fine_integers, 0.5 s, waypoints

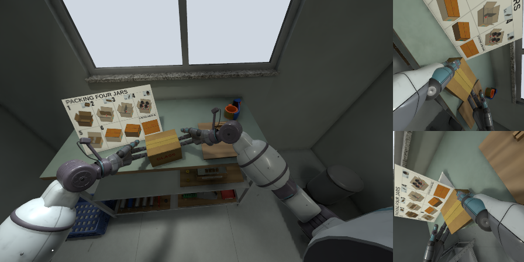R 580 -27 1006, -5 100 -6, 62 -1 -78, 37, tips 72 128 92, 37 177 119, 7 192 122. L 566 78 1007, 14 -99 -5, -61 -13 79, 37, tips 73 -128 92, 38 -177 119, 6 -193 121. Base. Head -14 46. Camera 160 -20 1499, 68 -17 -72, -25 -97 0
57951,-2703,100572,-15426,-5838,-4714,3673,7220,12769,9205,3736,17724,11908,661,19240,12208,56581,7829,100686,16034,-4328,6159,3666,7280,-12809,9156,3769,-17724,11878,595,-19306,12124,0,0,0,-2506,7999

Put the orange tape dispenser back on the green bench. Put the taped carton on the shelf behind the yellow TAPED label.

57572,561,100502,-15307,-5846,-4660,2706,7212,12768,9210,3748,17812,11848,561,18667,12864,56738,4596,100584,15869,-4370,6104,2674,7237,-12826,9159,3791,-17829,11815,599,-18927,12609,11,-3,-1,-2510,7978
